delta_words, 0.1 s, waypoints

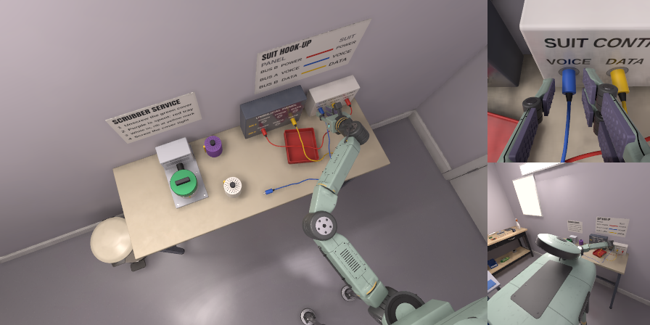R 352 1191 613, -25 69 68, 94 0 34, 34. Base. Camera 1268, 0 95 31, 100 0 0

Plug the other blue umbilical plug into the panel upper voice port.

R right 1 up 11 near 9 tipaway 0 B500501500
